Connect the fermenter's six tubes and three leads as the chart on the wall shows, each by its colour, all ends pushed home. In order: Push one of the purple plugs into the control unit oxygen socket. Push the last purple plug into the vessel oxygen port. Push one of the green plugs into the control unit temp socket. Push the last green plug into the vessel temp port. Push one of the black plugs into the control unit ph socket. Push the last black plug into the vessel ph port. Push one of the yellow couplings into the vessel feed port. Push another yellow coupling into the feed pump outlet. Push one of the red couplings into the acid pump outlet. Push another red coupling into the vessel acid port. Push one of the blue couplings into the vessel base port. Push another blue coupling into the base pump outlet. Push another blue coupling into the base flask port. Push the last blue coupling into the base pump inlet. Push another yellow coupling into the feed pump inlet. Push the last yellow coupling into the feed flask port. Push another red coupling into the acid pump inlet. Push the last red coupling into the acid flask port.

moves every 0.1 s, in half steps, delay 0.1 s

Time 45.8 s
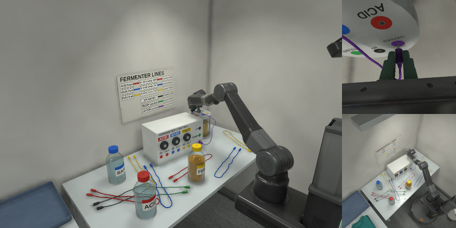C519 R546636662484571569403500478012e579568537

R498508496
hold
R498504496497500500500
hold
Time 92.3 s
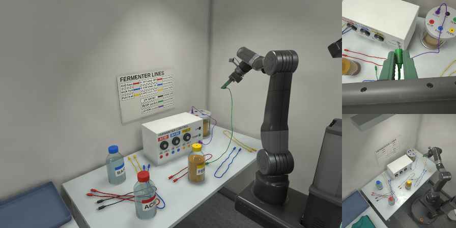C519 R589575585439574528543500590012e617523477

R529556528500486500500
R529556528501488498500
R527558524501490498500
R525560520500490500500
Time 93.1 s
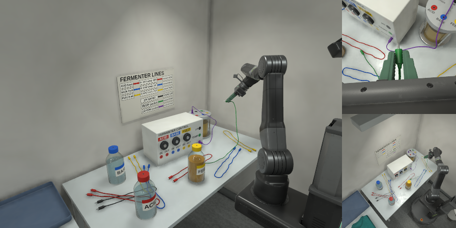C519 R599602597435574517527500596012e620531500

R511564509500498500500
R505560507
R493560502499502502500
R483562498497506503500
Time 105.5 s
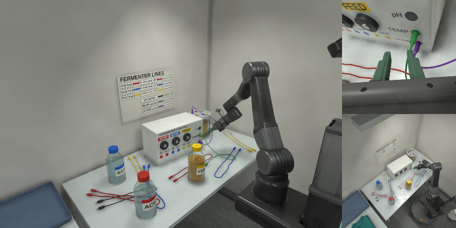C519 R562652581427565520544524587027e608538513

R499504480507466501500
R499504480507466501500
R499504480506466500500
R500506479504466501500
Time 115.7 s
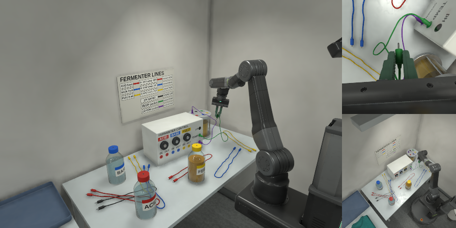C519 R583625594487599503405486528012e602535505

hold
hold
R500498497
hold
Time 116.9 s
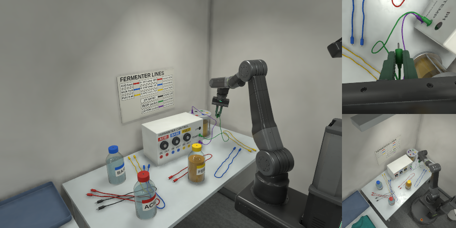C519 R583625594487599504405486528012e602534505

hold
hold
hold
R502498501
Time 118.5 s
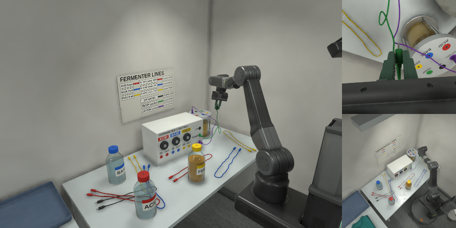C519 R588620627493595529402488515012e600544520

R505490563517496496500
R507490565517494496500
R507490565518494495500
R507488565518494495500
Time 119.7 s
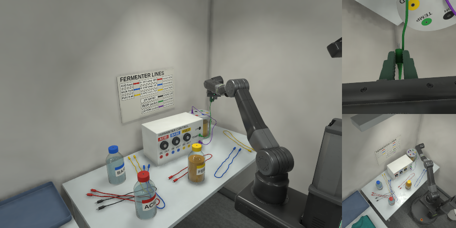C519 R583618669497576565400498498012e594564539

R449508516515496498500
R451506505511498496500
R454506497505498497500
R461506493
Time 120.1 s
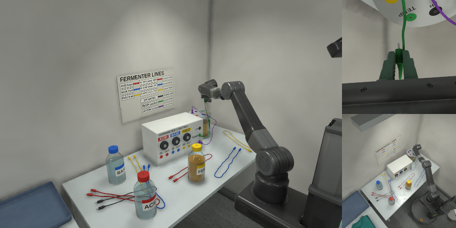C519 R573620671497571570400500496012e589567540

R467504489
R478502489502500501500
R487500491
R494498495
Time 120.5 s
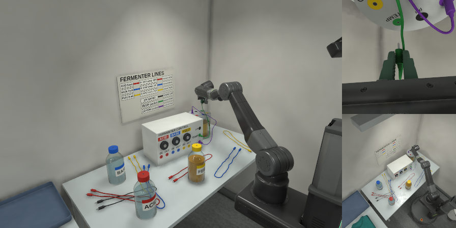C519 R567621670496570571400500495012e587567539

hold
hold
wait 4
R501502498
R500506500
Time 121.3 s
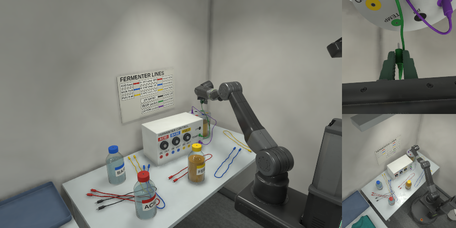C519 R567621670496571571400500495012e586567539

R499512504
R498518509498500499500
R501524511
R501526511
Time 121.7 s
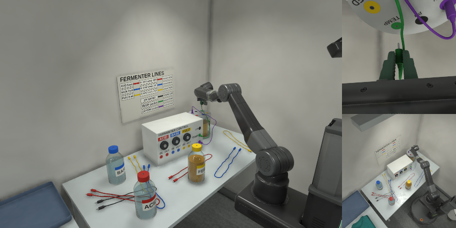C519 R567626672497571570400500495012e586571541

R502520510
R501518508
R500512506
R499508502
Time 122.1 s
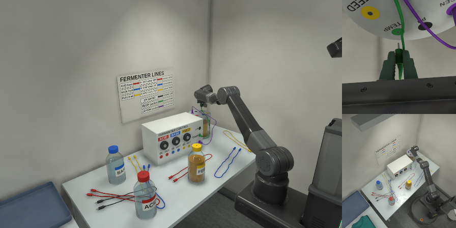C519 R567630675497571570400500495012e585575544

hold
hold
R500496497
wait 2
R500504497
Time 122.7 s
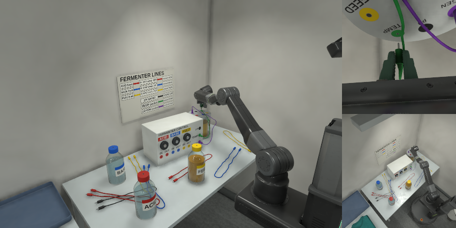C519 R567631675497571570400500495012e585575544

R500508497
R500510497
R500510497
R500510497
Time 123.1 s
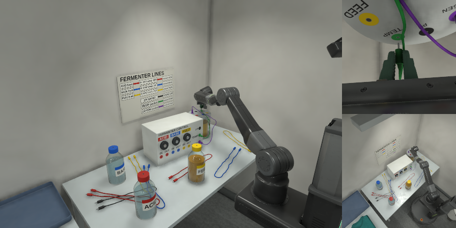C519 R567634675497571570400500495012e585576544

R500510497
hold
hold
hold
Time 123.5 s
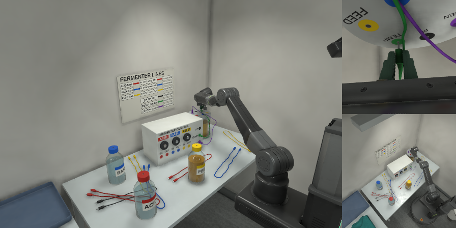C519 R567635675497571570400500495012e585576545

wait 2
R500500497
R500502497
R500504497
R500504497
R500504497
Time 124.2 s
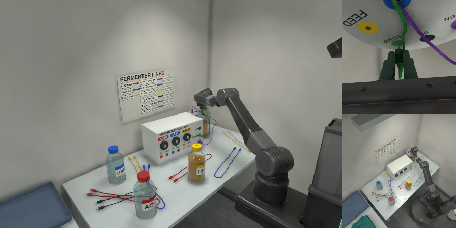C519 R567636675497571570400500495012e585577545

R500504497
hold
R500502497
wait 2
R500506497
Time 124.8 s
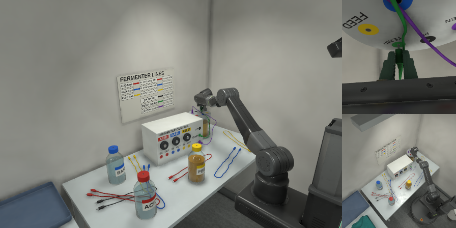C519 R567637675497571570400500495012e585577545

R500510497
R500514497
R500514497
R500516497
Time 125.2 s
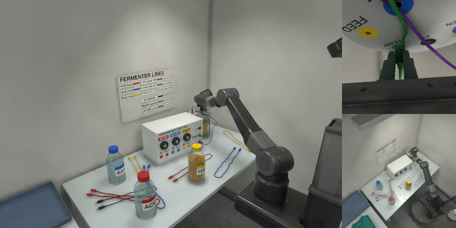C519 R567638675497570571400500495012e585577545

R500518497
R500518497
hold
hold
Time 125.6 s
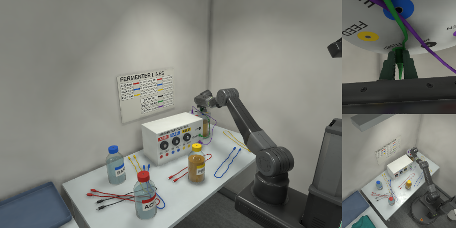C519 R567639675497570571400500495012e585578545

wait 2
R500504497
R503498497
R503492497
R503486497
hold
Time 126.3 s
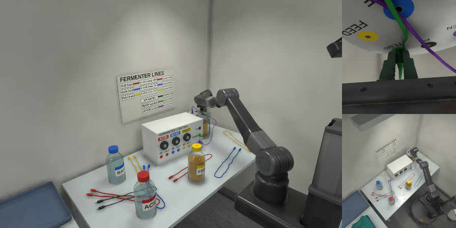C519 R567639675497572570400500495012e585578545

hold
hold
hold
hold
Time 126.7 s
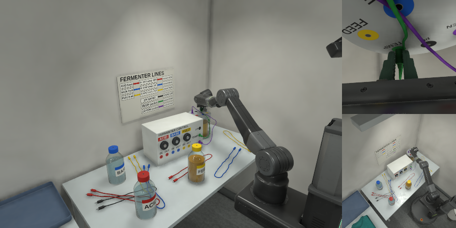C519 R567639675496572570400500495012e585577545

hold
R501494496501502498515
R501498496
R501500496
R501500496500500500500
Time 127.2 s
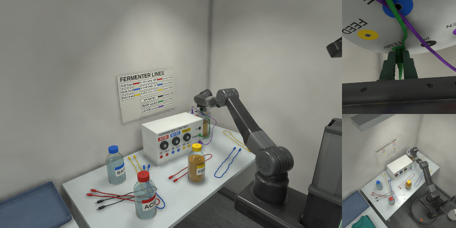C519 R567639675497571570400500496012e585577545

hold
hold
hold
hold
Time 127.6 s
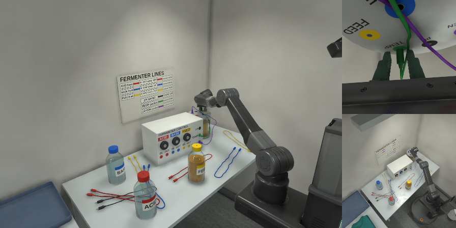C519 R568639675497572570400500496027e585578545

hold
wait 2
R501494496
R501486493
R499476486
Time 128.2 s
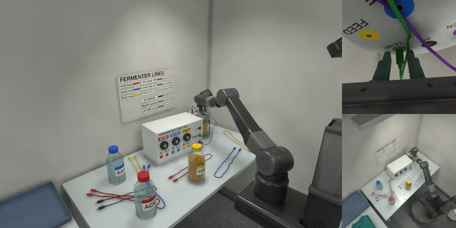C519 R568638675497572570400500496027e585577545

R497466482
R499460477
R500458476
R500456476
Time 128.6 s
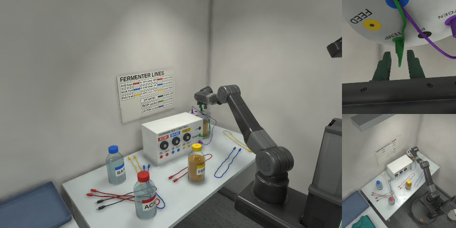C519 R567630671497572570400500496027e586570541

R498456475
R501456472
R501456472
R503460476
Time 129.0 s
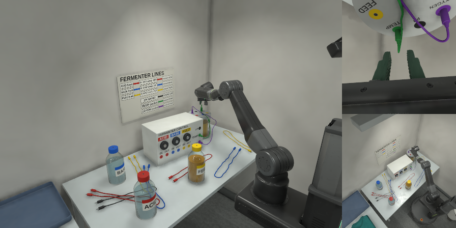C519 R567621665497571570400500496027e587562535

R503466481
R502476486
R499484489
hold
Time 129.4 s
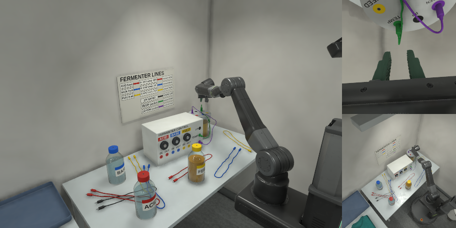C519 R568616662497572570400500496027e588559532

hold
hold
B500503500
B500510500
B500520500
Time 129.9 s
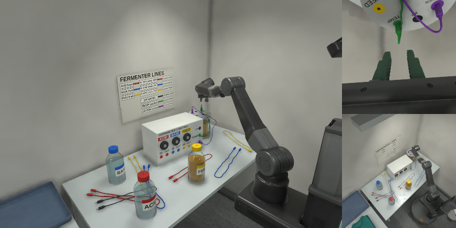C519 R567616662497572570400500496027e586559531

B500531500
B500541500
B500549500
B500555501
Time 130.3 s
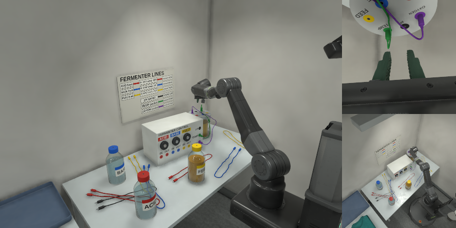C519 R556616652497572570400500496027e573559519

B499560501
B499564500
B500565500
B500565501
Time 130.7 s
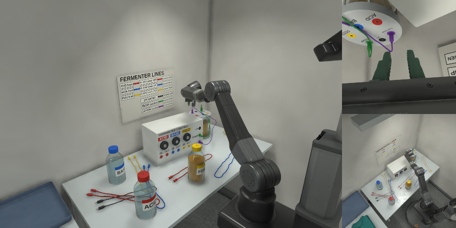C519 R536616633497572570400500496027e553559500

B500563501
B500559500
B500553500
B500546500
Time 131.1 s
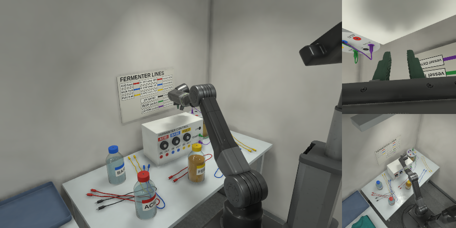C519 R515616614497572570400500496027e533559483

B500538500
B500529500
R503498500 B500519500
hold
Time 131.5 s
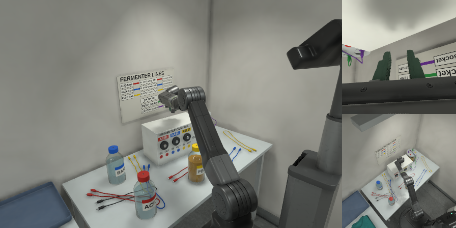C519 R503615604497572570400500496027e523559474

hold
hold
hold
hold
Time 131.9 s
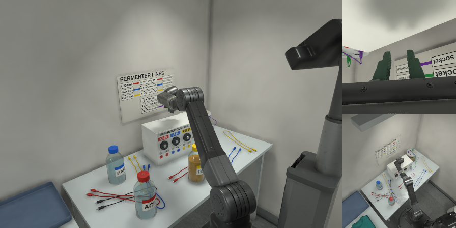C519 R503616604497572570400500496027e523559474

hold
hold
R496498489499502502500
R492496479496502502500
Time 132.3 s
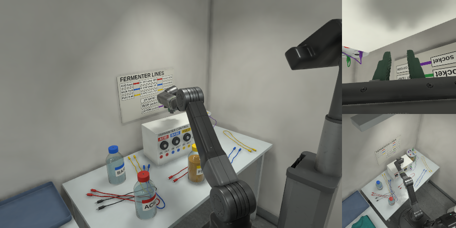C519 R503616603497572569400500496027e523558473

R485496466492504503500
R480500453488508508500
R472496438484510510500
R465490421479512511500
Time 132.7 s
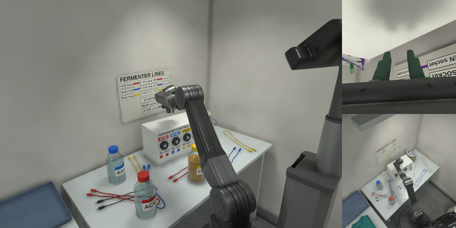C519 R498615594497578563400494502027e522554468

R460490412478514513500
R457492406475516513500
R456492402474516514500
R454492401473516516500
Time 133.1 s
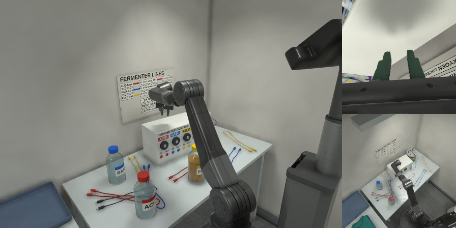C519 R489614574495587549402486515027e521546459

R453494402473516516500
R451496404472514513500
R453498402472514513500
R451498401473516516500
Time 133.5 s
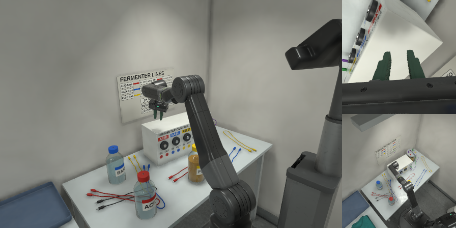C519 R479613552489594531407480530027e520541450

R451496404473516516500
R450494405474516514500
R447500406474516514500
R446510407474514514500
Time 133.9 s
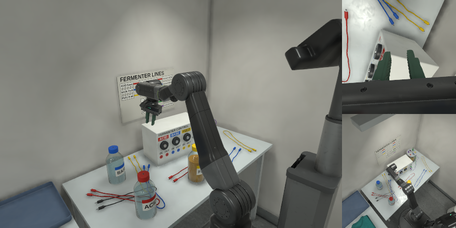C519 R467613532481597514414477545027e520537442

R445516411474514514500
R443522413474514514500
R442526417474514514500
R441526419475514516500
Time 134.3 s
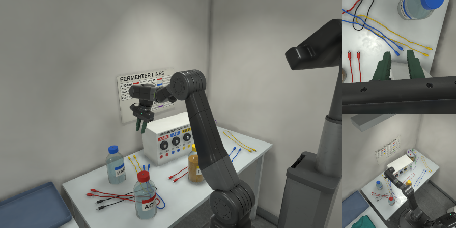C519 R455618513472596498422478559027e518535437

R441526419477516514500
R441524419475514513500
R442524420475514513500
R444522421477514514500
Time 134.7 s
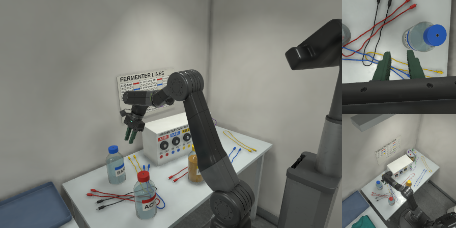C519 R442624495462591485432483571027e516535434

R442520420475514516500
R442522417475514516500
R444528421477514514500
R446532428478514513500
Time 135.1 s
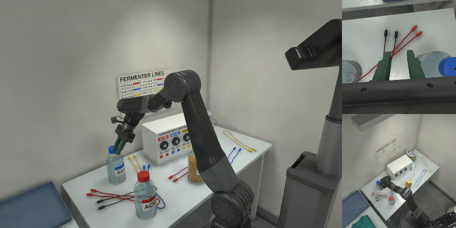C519 R428629477450583474442490581027e513535431

R452542439482512511500
R461554447484508510500
R470566458488506508500
R478578470492506506500
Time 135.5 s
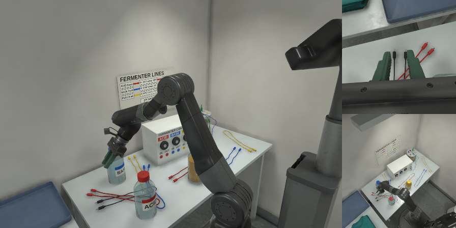C519 R419641465442575468448496585027e506539432

R486586480493506505500
R492592485495504503500
R493590486495502503500
R493584486
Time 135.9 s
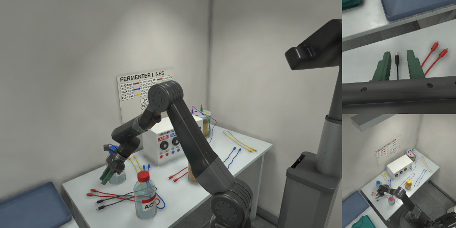C519 R416661461439572467451499587027e496547438

R493568486497502503500
R495550488
R498532493499502502500
R501520496
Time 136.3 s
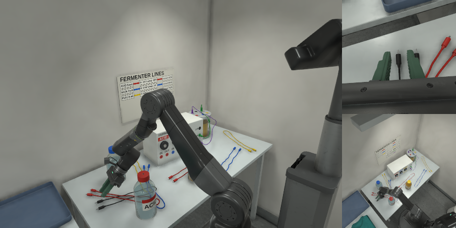C519 R415674459438571466452500588027e490554442

R501508498
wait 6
R503498500
hold
R502498501
